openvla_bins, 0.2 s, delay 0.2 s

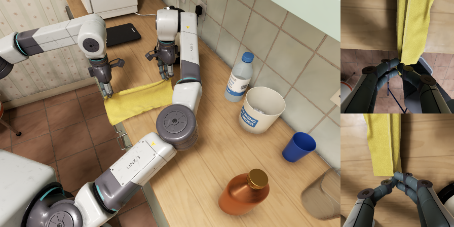R -17 -158 897, -2 62 79, -45 -71 54, 0, tips 0 -8 146, 12 2 146, -12 5 147. L -238 -80 825, -3 62 79, 46 71 -54, 0, tips 0 8 147, 12 -4 148, -12 -5 147. Camera 700, 3 -61 -79

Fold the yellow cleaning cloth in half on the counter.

123 128 142 128 128 128 1 128 128 128 128 128 128 128 128 128 123 128 142 128 128 128 0 128 128 128 128 128 128 128 128 128
